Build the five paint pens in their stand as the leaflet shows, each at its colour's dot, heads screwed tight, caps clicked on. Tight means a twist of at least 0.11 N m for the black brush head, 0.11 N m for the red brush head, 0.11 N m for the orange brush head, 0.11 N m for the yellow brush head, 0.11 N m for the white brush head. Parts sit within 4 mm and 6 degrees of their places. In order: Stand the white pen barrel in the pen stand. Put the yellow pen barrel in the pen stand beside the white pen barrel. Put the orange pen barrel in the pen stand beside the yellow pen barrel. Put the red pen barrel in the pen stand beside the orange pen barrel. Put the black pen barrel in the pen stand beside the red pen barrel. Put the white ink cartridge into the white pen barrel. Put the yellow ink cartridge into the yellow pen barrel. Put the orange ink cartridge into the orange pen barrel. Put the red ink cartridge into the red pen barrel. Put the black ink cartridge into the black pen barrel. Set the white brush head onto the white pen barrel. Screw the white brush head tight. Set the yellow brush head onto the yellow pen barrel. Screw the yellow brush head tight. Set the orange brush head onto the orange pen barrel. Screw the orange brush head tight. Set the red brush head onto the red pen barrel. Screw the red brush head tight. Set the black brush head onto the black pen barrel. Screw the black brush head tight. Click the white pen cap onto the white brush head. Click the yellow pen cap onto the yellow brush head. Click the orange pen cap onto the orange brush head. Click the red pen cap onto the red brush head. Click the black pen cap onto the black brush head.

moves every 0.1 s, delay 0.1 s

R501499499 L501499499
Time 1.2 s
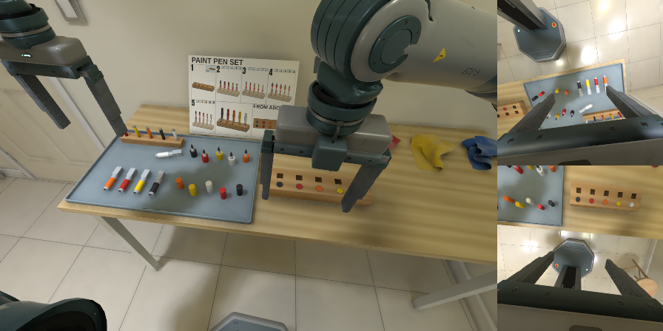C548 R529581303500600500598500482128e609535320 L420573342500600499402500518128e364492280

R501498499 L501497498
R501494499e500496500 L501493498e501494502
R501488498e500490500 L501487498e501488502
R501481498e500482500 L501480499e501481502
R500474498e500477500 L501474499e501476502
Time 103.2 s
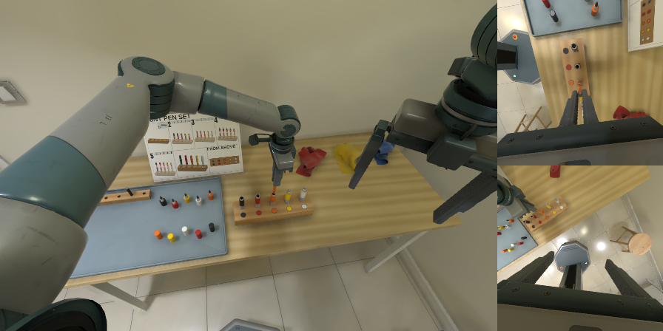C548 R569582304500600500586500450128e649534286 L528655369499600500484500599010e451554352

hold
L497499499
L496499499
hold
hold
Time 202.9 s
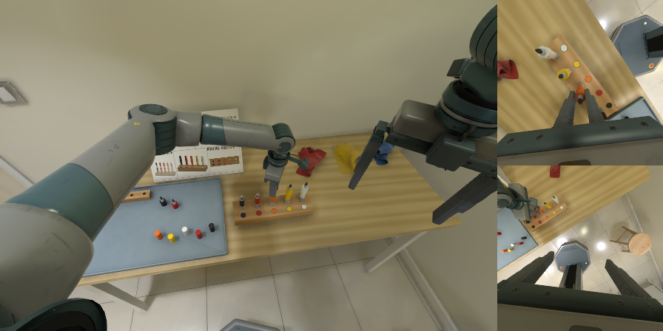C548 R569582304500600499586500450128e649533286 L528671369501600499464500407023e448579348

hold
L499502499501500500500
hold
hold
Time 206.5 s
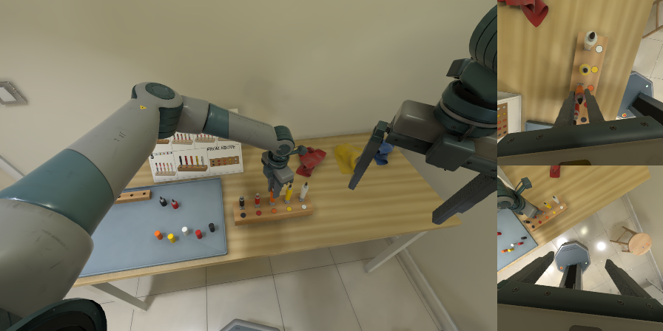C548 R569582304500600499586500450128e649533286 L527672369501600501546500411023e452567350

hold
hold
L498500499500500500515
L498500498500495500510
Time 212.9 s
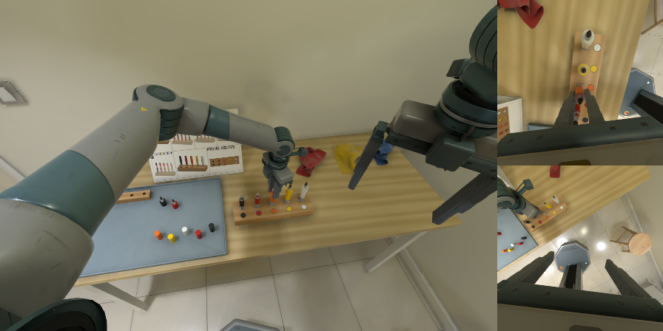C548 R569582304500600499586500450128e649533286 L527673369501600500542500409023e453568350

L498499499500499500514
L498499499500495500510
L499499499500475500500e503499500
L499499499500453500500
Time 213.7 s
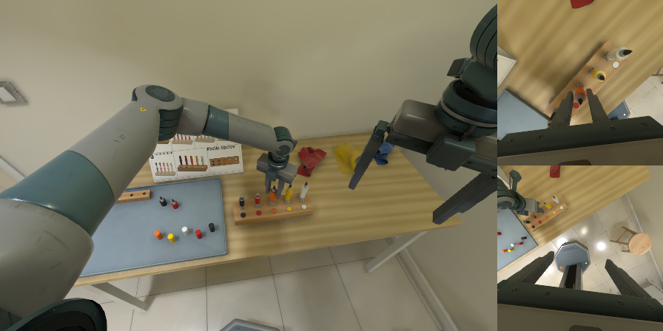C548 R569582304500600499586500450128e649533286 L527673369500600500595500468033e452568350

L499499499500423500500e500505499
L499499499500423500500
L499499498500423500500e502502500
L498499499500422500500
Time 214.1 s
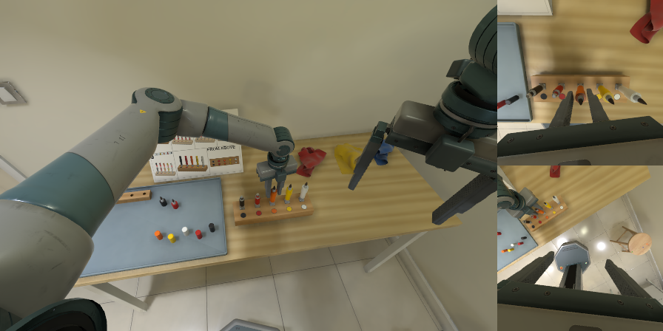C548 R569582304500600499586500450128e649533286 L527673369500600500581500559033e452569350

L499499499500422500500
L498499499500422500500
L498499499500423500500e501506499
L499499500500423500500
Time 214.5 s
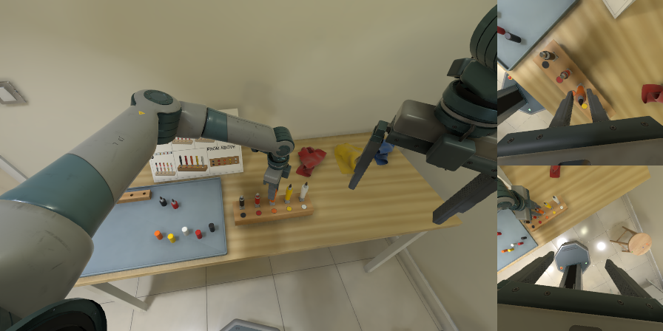C548 R569582304500600500586500450128e649533286 L527673369500600500519500598033e451571350

L499499499500423500500
L499499499500422500500e502506499
L498499499500422500500
L499499500500423500500
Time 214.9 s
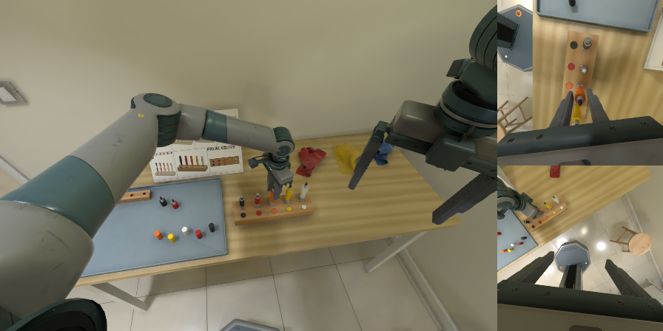C548 R569582304500600499586500450128e649533286 L527673369500600500431500572033e451572349

L499499500500423500500e500508498
L499499499500423500500
L499499499500424500500e500507498
L498500498500431500500
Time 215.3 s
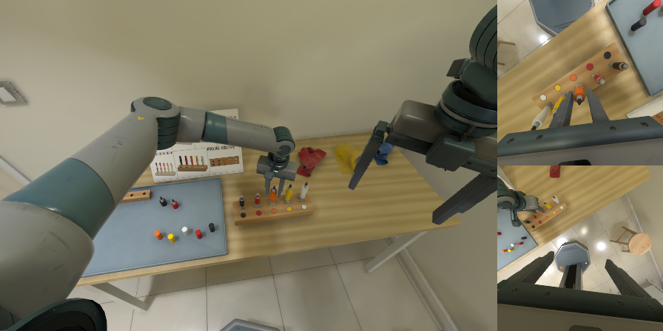C548 R569582304500600499586500450128e649533286 L527673369500600500400500507033e450575349

L499500499500443500500
L499500499500462499500
L499499499500479499466
L499499499500492500500
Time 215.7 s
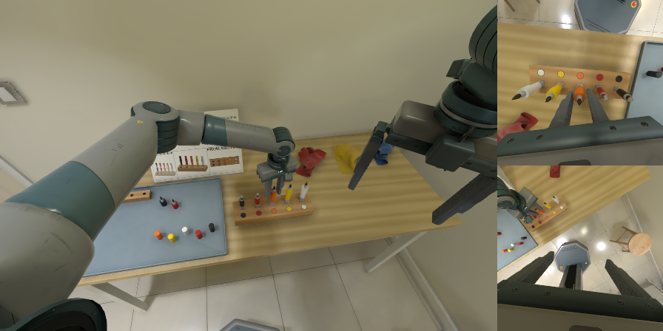C548 R569583304500600499586500450128e649533286 L527673369500600499409500458028e449577348

L499499498500503500500
L499499498500525500500e504496501
L499499498500548500500
L499499498500565500500
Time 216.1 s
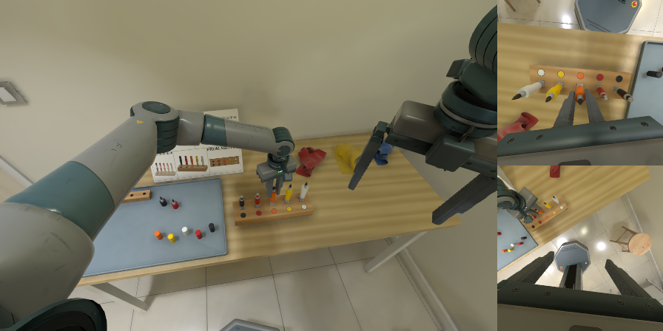C548 R569583304500600499586500450128e649533286 L527673369500600500401500485023e449576349

L499499499500573500500e506492502
L498499499500576500500
L498498499500577500500
L498498498500577501500
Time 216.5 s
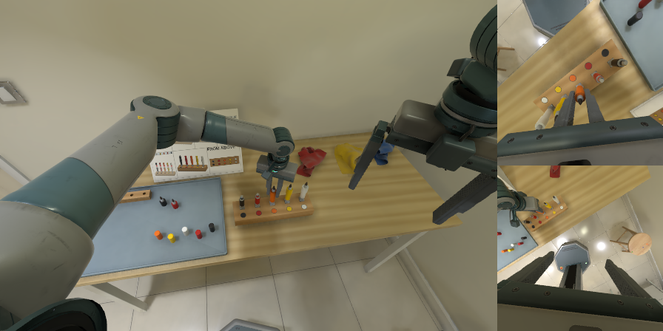C548 R569582304500600499586500450128e649533286 L527673369501600500416500554023e450573349

L498499498500577501500e507494501
L498499498500577501500
L498499498499577501500
L498499498499578501500e505497500
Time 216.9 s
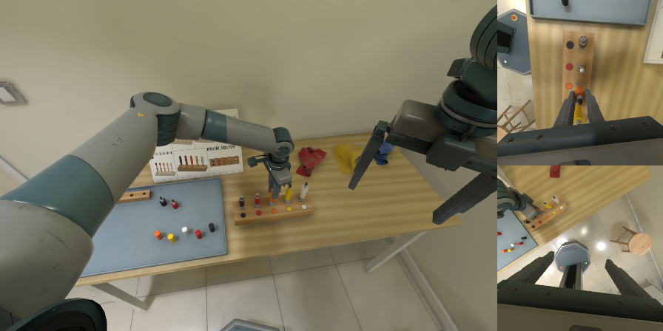C548 R569582304500600499586500450128e649533286 L527673369500600501485500599023e450571349

L498498498500578501500
L497498498500578501500e506495501
L497498498500577501500
L497498498500577501500
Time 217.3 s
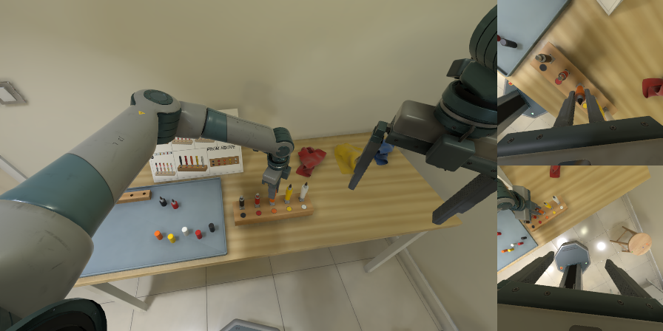C548 R569582304500600499586500450128e649533286 L527673369501600501565499576023e451570350

L497498498500577501500e505498500
L497499499500578501500
L497499499500578501500e506497500
L497500499500578501500
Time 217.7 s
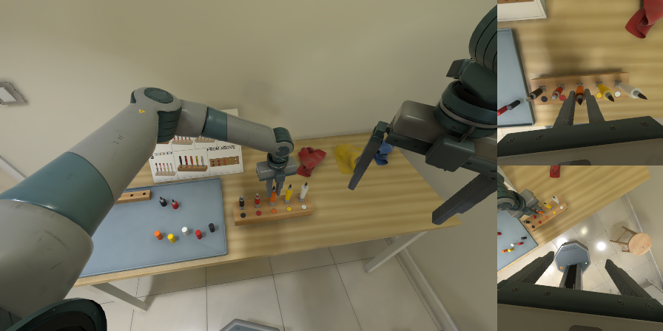C548 R569583304500600499586500450128e649533286 L527673369501600501600499502023e451569350

L497500499500577501500e506498500
L497500499500575501500
L498500499500567501500
L498500499500556501500e506499500
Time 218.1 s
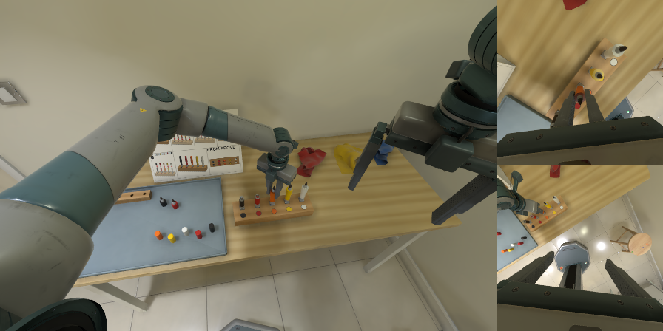C548 R569583304500600499586500450128e649534286 L527673369501600500569499428023e452568350

L498500499500538501500
hold
hold
hold
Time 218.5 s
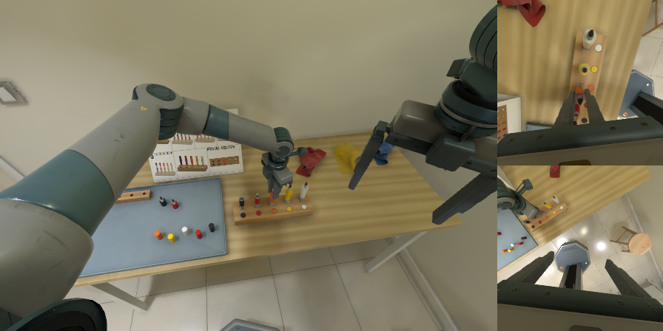C548 R569582304500600500586500450128e649533286 L527673369501600500542500409023e453567350

hold
hold
L498499499500499501514
L498499499500494501510
L499499499500475501500
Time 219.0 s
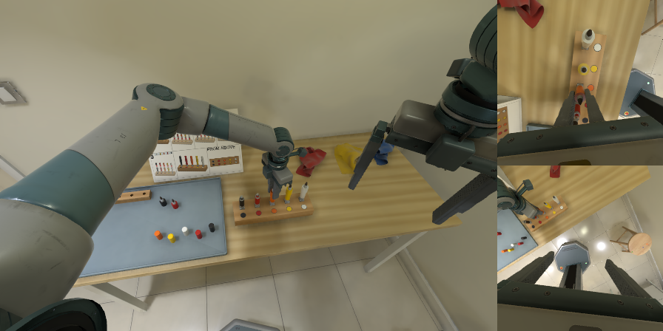C548 R569582304500600499586500450128e649533286 L527673369501600500543500410037e453567350

L499499499500453500500
L499499499500435500500e500504499
L498499499500427500500
L498499499500424500500e502503500
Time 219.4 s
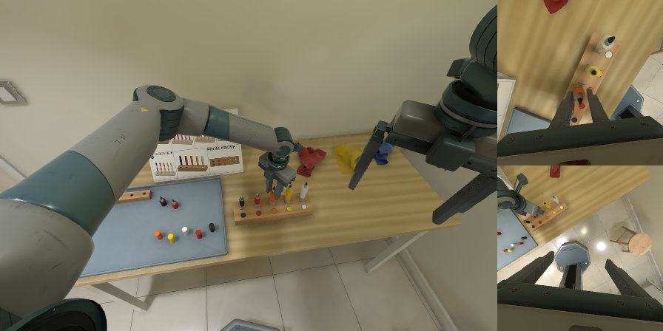C548 R569582304500600499586500450128e649533286 L527673369500600500581500441033e453568350

L498499499500423500500
L499499499500423500500
L499498499500423500500e500505499
L499498499500423500500
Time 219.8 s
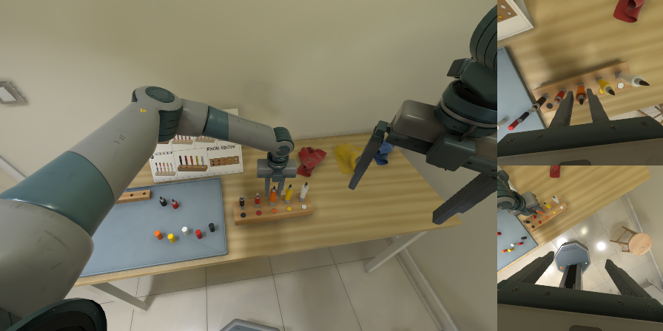C548 R569582304500600500586500450128e649533286 L527673369500600500598500521033e452569350

L499499499500422500500e501505499
L499499499500422501500
L499499499500422501500e502505499
L499499500500423500500
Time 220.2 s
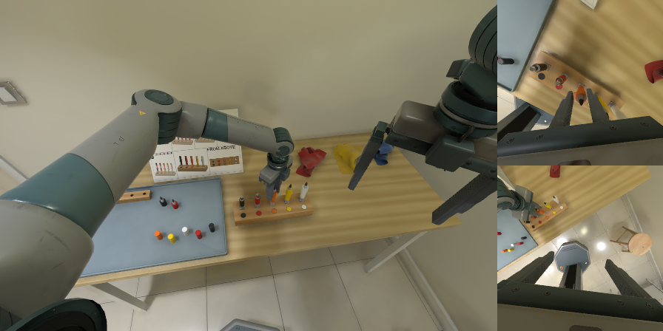C548 R569583304500600499586500450128e649533286 L527673369500600500548500588033e451571350

L499499500500423500500
L499499499500423500500e500506499
L499499499500422500500
L499499499500422500500
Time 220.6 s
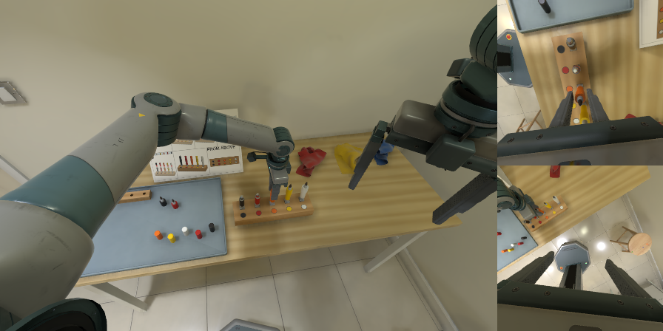C548 R569582304500600499586500450128e649533286 L527673369500600499466500594033e451572349

L499499499500423500500e499508498
L498499499500423500500
L499499499500423500500e500507498
L499500499500424500500
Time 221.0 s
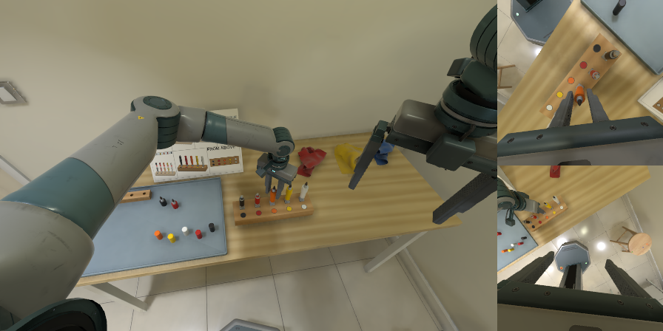C548 R569582304500600499586500450128e649533286 L527673369500600499404500527033e450575349

L499500499500432500500e502505499
L499500499500443500500
L499499499500462500500
L499499499500479500484
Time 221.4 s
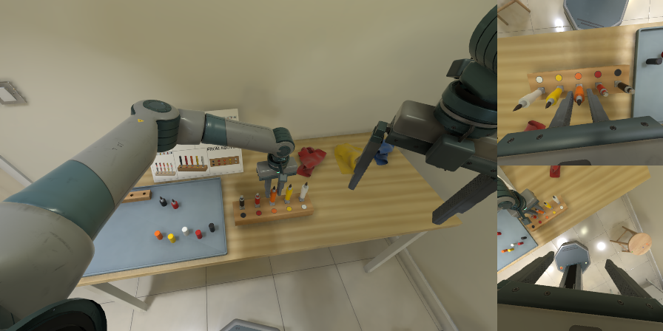C548 R569582304500600499586500450128e649533286 L527673369500600499406500466033e450576349

L499499499500492500500
L499498499500503500500
L499498499500525500500
L499498499500547500500
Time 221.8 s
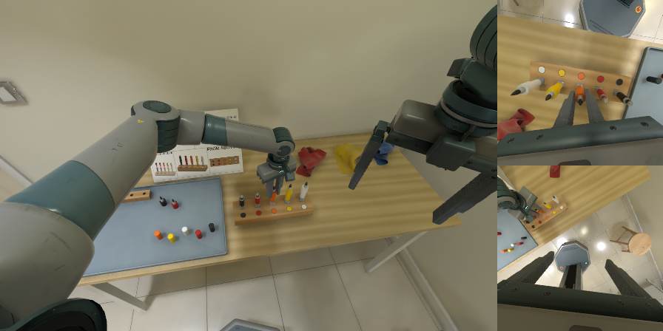C548 R569582304500600499586500450128e649533286 L527673369500600499409500458024e450576349

L498498499500565500500e503494501
L498498498500573500500
L498498498500576500500e506492502
L498499499500577500500
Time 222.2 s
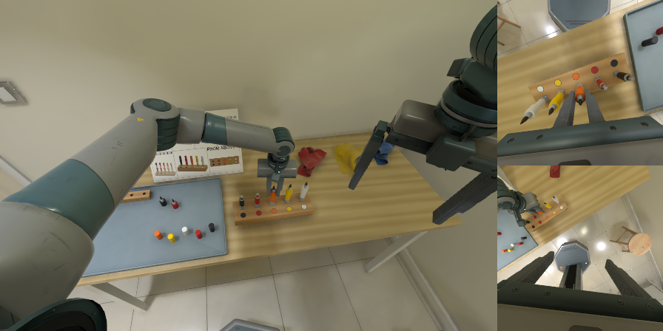C548 R569582304500600499586500450128e649533286 L527673369500600500403500524024e450574349

L498499499500577500500
L498499499500577501500e507495501
L499499499500577501500
L499499499500577501500
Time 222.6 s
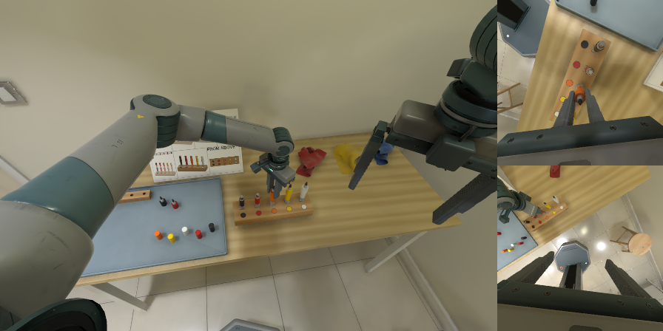C548 R569582304500600499586500450128e649533286 L527673369500600500454500589024e451572349

L499499499500577500500e507496501
L499500499500578500500
L499500498500578500500
L498499498500578500500e506497501
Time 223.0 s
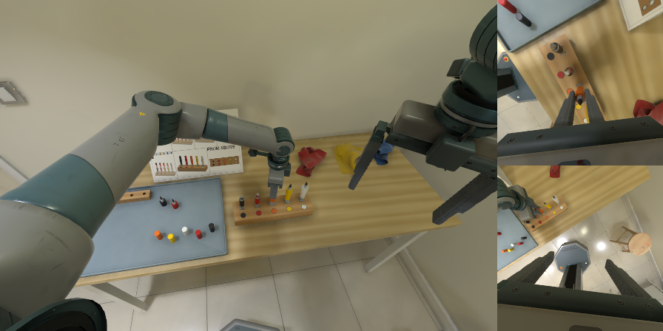C548 R569582304500600499586500450128e649533286 L527673369500600500536500593023e452571350

L498499498500577501500
L498499498500577501500
L498499499500577501500e504498500
L497499499499578501500
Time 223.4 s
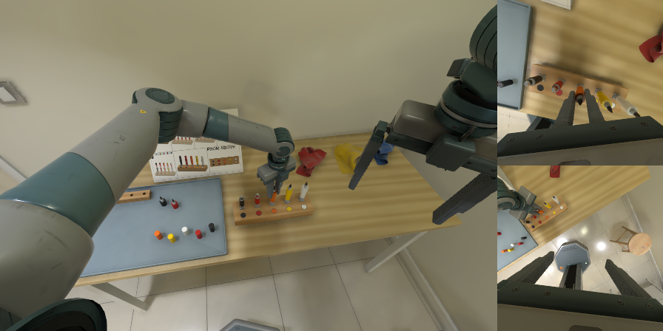C548 R569582304500600499586500450128e649533286 L527673369500600501594499535024e452569350

L497499499499576501500e505498500
L497499498499566501500
L498499498500553500500
L498500499500534500500
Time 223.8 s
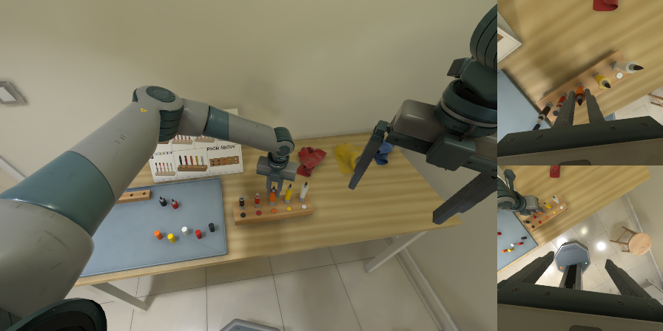C548 R569582304500600500586500450128e649533286 L527673369500600500591500459023e452568350

hold
hold
hold
L498499499500502500504
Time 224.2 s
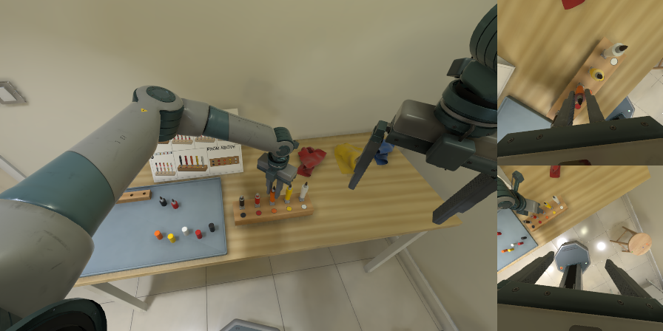C548 R569582304500600500586500450128e649533286 L527673369501600500580500440024e452569350

hold
hold
hold
L498499499501501501520
hold
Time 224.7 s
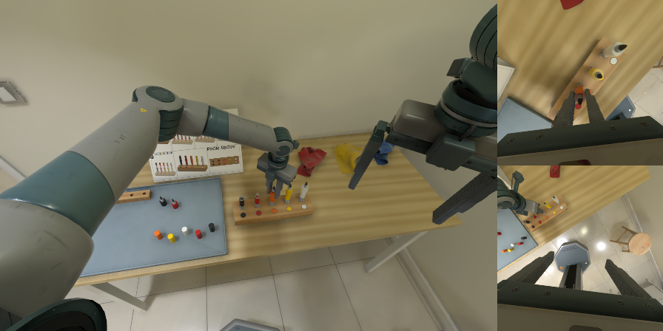C548 R569582304500600499586500450128e649533286 L527673369501600500580499440039e452568350

hold
L500499499500500500500
hold
hold
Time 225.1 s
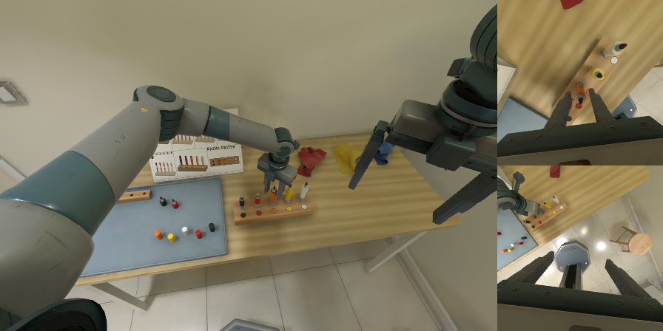C548 R569582304500600500586500450128e649533286 L527673369500600500580500439044e453568350

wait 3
L498499499
hold
L497499499
hold
hold
